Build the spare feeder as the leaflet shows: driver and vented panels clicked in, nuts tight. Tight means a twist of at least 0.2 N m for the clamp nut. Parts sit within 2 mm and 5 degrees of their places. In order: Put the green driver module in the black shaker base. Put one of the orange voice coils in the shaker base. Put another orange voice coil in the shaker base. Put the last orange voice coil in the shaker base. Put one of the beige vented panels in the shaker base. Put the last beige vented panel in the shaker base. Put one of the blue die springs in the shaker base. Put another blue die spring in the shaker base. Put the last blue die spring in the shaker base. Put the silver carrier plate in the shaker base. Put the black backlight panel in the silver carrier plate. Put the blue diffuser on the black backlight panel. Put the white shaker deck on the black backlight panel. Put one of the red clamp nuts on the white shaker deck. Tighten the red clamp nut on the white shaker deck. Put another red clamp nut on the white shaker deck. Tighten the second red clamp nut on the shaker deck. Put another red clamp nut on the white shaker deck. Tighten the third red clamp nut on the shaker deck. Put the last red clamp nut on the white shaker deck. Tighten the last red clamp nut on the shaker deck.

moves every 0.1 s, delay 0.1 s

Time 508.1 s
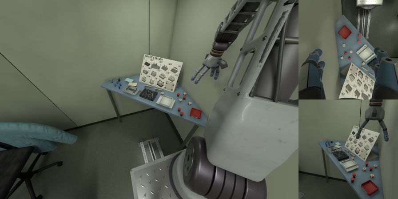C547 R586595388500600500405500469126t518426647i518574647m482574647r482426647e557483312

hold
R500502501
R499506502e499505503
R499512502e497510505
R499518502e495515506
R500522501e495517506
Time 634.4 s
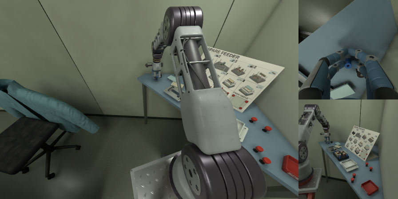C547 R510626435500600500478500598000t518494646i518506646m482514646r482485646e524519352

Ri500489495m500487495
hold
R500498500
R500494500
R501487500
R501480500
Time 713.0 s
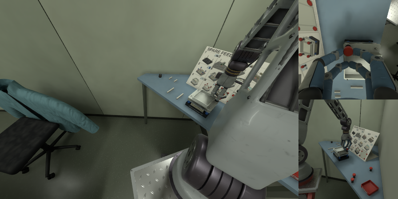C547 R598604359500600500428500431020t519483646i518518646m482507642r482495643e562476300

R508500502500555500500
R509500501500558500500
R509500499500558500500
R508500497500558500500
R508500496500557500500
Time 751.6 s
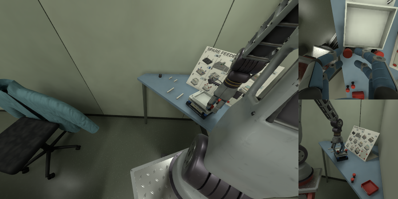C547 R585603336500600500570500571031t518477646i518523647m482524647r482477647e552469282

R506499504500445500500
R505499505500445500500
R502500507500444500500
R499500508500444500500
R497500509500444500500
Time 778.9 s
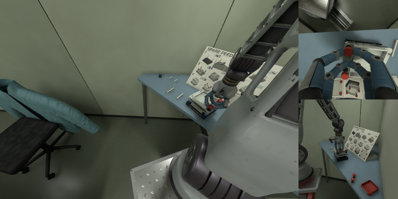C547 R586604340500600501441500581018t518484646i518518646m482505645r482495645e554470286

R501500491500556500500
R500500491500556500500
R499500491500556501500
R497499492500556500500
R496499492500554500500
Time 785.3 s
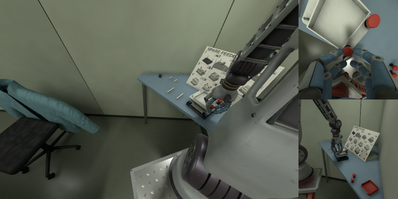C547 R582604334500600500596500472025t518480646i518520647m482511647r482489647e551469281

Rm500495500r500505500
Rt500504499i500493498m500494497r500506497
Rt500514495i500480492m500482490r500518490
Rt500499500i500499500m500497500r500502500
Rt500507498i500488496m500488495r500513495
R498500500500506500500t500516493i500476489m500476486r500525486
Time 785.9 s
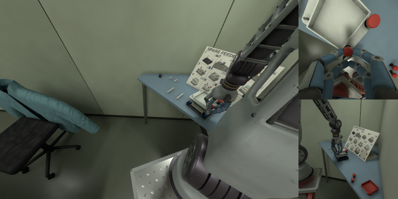C547 R582604334500600500596500472021t518482646i518518646m482506646r482494646e551469281

R497500501500519500500t500523489i500467483m500468478r500533477
R496500502500528500500r500532478
R496499502500531500500m500468479r500532478
R496499501500524500500
R498499501500513500500
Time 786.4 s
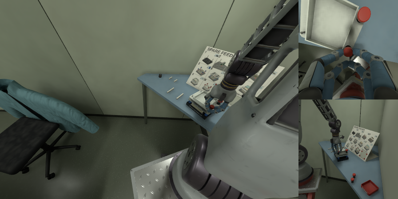C547 R581604334500600500581500441018t517483645i518517646m482505646r482496646e551469281

hold
hold
R499499501500507500500
R499499502500514500500
R499499503500517500500
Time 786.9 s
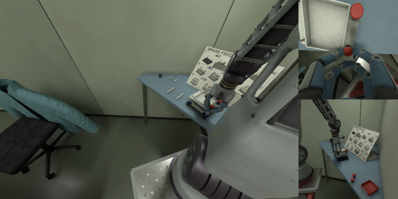C547 R580604335500600500572500431018t517483645i518517646m482505646r482496646e551469282

R499499503501517500500
R500499502501511500500
R501499502t502521490i499468483
Ri499468483
Ri498468483
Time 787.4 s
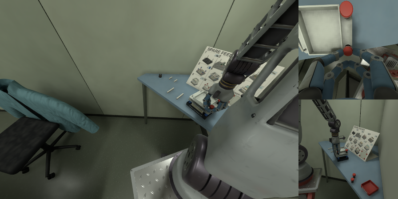C547 R580604335500600500556500417018t516483645i518517646m482505646r482496646e551469282

Rt501516493i499475488m500475485r500525485
Rt501506498i500491497m500491496r500509496
R501499502t500499500i500500501m500500501r500500501
Ri500501500m500501500r500499500
hold
Rt500499500i500500499m500500499r500500499
Rt500497500i500501499m500502499r500498499
Rt501492500i500506499m500508499r500492499
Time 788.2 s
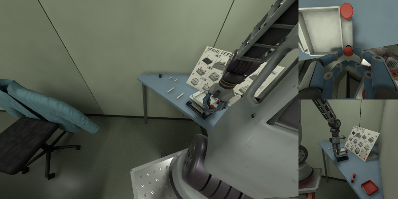C547 R580604336500600500556500417024t516481646i518520647m482508646r482493647e551469282

Ri500507500m500512500r500488500
Rt501496501i500505501m500514501r500486501
Rt501500501i500501501
Ri500498500r500494500
R500498500t501502500i500497500
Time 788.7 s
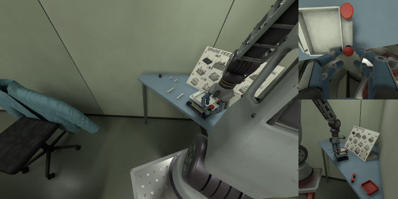C547 R580604336500600500556500417037t518474647i518526647m482522647r482478647e551469282

R501488500t500502500
R504479498500499500500t500502500
R512480491500495500500
R521489482500490500500
R530500473500484500500
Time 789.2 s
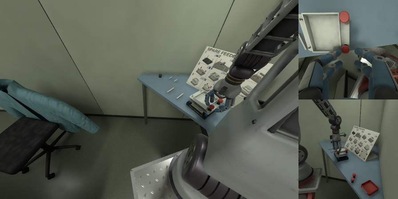C547 R583597333500600500560500420031t518476647i518524647m482523647r482477647e548468276

R536508467499479500500
R539514465499476500500
R539518464500475499500
R538519464500474499500
R537519464499474499500
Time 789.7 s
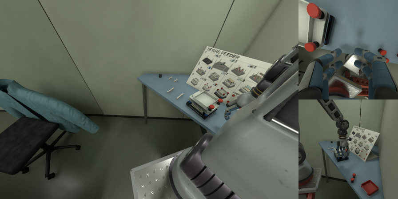C547 R603603316499600501586501449031t518477647i518524647m482523647r482477647e555468275

R536518464499474499500
R534517464500475499500
R534516465500476499500
R534516467499478499500
R527518474499483499500
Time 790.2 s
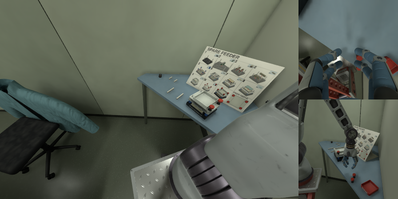C547 R621611298499600501600501492031t518477647i518524647m482523647r482477647e569472276

R519518483499489499500
R510512492499494499500
hold
hold
hold
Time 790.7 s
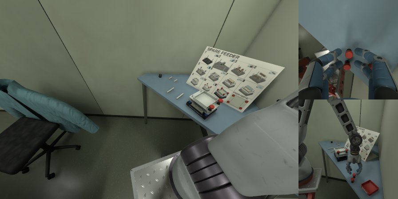C547 R629617292500600500600500507031t518477647i518524647m482523647r482477647e580475275

R501508500t500504500i500496500m500496500r500504500
R502514499t500503499i500496499m500495499r500504499
R502515499t500510497i500485495m500485495r500515495
R500510499t500502500i500498500m500498500r500502500
R500506499t500504500i500494499m500494499r500506499
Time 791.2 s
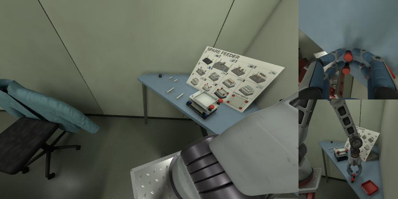C547 R629622292500600500600500507016t518483645i518515644m482514644r482485644e584477277

Rt500497501i500505502m500505502r500495502
R500500500t500498501
hold
Rt500501501i500500501m500500501r500500501
Rt500505500i500496501m500496501r500503501
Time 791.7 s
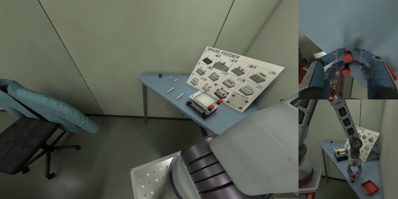C547 R629623291500600500600500507021t518481647i518518646m482518646r482482646e585478277

Rt500505500
Rt500506500i500495500m500495500r500505500
Rt500505500i500494500m500494500r500506500
Rt500505500i500494500m500494500r500506500
Rt500505500i500494500m500494500r500506500
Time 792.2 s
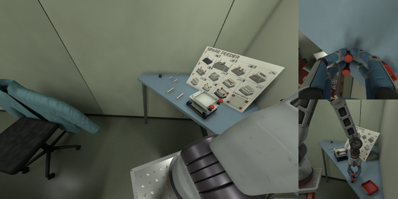C547 R629623291500600500600500507007t518490647i518512647m482511647r482488647e585478277

Rt500505500i500494500m500494500r500506500
R500499500t500502499i500497499m500497499r500503499
R500495499t500509496i500487494m500486494r500513494
R500490499t500515492i500478488m500477488r500522488
R500484499t500518491i500475486m500474485r500525486
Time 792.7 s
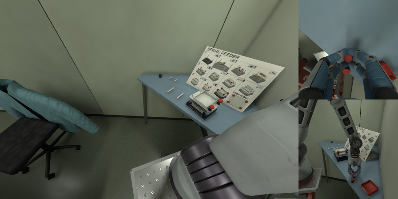C547 R629622291500600500600500507000t518494646i518506646m482505647r482494646e584477277

R499481499i500475486
R499486499t500517491i500475485m500475485r500525486
Rt500518490m500474484r500525485
Ri500474484r500526485
Ri500473484m500473484
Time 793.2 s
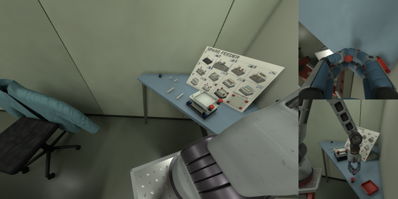C547 R629615291500600500600500507000t519495646i518505646m482505646r482495646e578474274

R500499501500498500500t500519489i500472483m500472482r500527483
R496492507500490500500r500528483
R492485516500480500500t500520489i500471482m500471482
R488483524500472500500t500520488m500471481r500529482
R486486528500467501500i500470481m500470481
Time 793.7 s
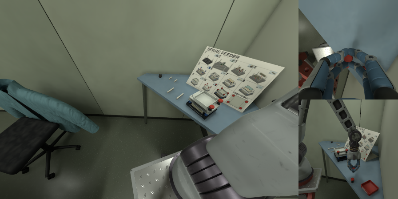C547 R627611295501600500597499526000t519496646i518505646m482505646r482495646e575473275

R485488530500464501500t500522487i500468479m500469479r500531480
R486489531500463500500m500468479
R486489530501464500500
R486490528501464501500
R486491527500464501500
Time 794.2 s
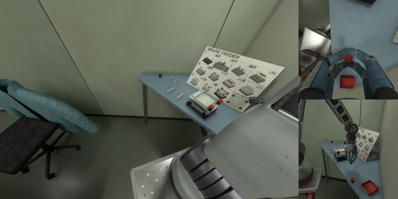C547 R618605311500600500561500579000t519496646i518505646m482505646r482495646e566471278

R486491527500464500500
R486491526501464500500
R487491525501464500500
R488491525500464501500
R488492526500464501500
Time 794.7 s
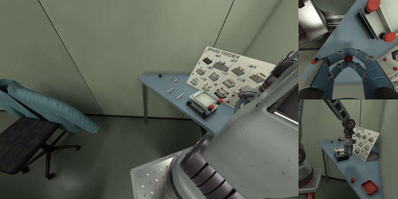C547 R611600324501600500499500600000t519496646i518505646m482505646r482495646e561470280

R488491525500464500500
R487490524500464500500
R487490524500464500500
R487490525500464501500
R487490525501464501500
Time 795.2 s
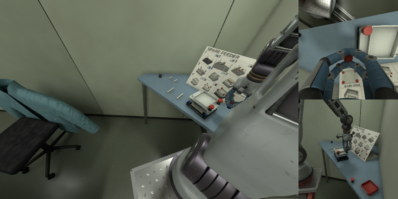C547 R604595337501600500438501578000t519496646i518505646m482505646r482495646e558470283

R487491526501464500500
R486492526500465500500
R486492526500464500500
R486493526500464500500
R485493526500464500500
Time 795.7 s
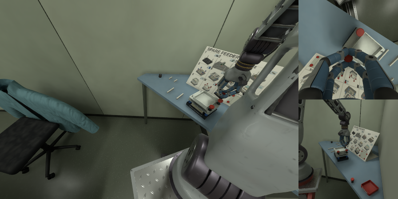C547 R597591351501600500403500523000t519496646i518505646m482505646r482495646e556471287

R486495527500464501500
R487497528500464501500
R487500529500464500500
R485503530501464500500
R485510528501465500500
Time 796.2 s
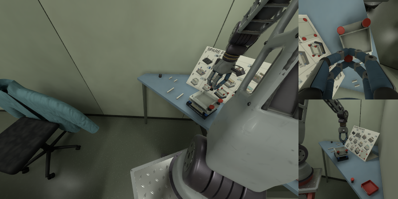C547 R589589365500600499409500459000t519496646i518505646m482505646r482495646e555473294

R487517525500467500500
R492522518500473500500
R496523510500480501500
R498515503501489501500
hold
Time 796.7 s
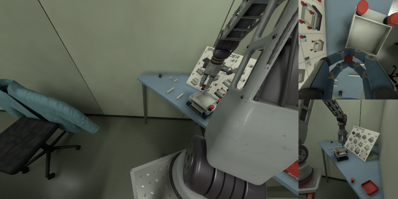C547 R584599375500600499439499421000t519496646i518505646m482505646r482495646e557477305

R500500500
hold
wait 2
R499501500
R498503500
R498504500
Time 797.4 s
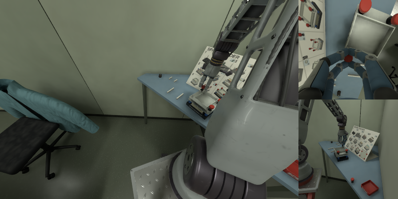C547 R583599375500600500440500420000t519496646i518505646m482505646r482495646e557478306

R499505499
R500507499
R500508500
hold
hold
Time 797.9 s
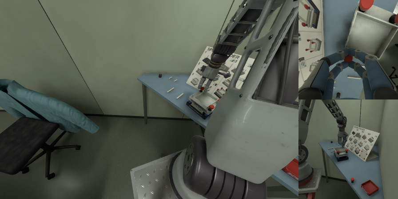C547 R583603375500600500440500420000t519496646i518505646m482504646r482495646e557478308

hold
R501501500500523500500
R501502500500546500500
R500502500500556500500
R500502500500557500500
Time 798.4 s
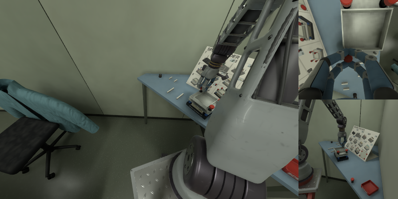C547 R583603375500600501413500451000t519496646i518505646m482504646r482495646e558479308

R500502500499557500500
R500501500499557500500
R500501500500557500500
R501501500500557500500
R501501500500557500500
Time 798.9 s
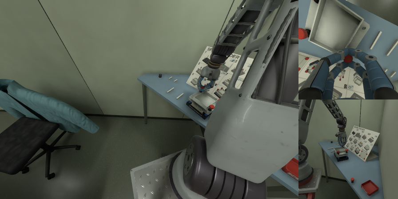C547 R583603375500600500414500550000t519496646i518505646m482504646r482495646e558479308

R500501500500557500500
R500500500500557500500
R500500500500557500500
R500500500500557500500
R500500500501557500500
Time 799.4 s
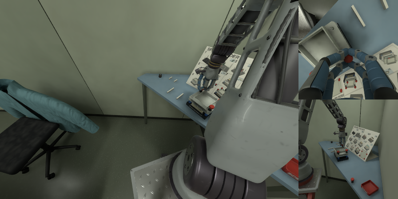C547 R583604375500600500499500600000t519496646i518505646m482504646r482495646e558479309

R500500500501557500500
R499500500500557500500
R500501500500556500500
R500500500500556500500
R500500500500557500500
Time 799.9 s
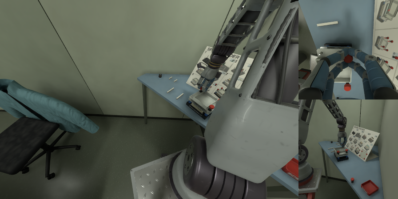C547 R583604375500600500585500552000t519496646i518505646m482504646r482495646e558479309

R500500500500557500500
R499500500500557500500
R499500500500557500500
R500500500500557500500
R500500500500557500500
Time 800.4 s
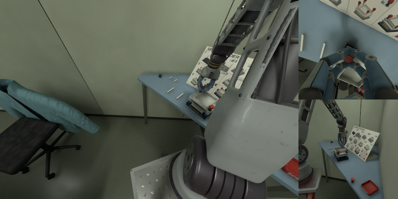C547 R583604375500600500588500453000t519496646i518505646m482504646r482495646e558479309

R500500500500557500500
R500499500500557500500
R500499500500557500500
R500499500500553500500
R500500500500534500500
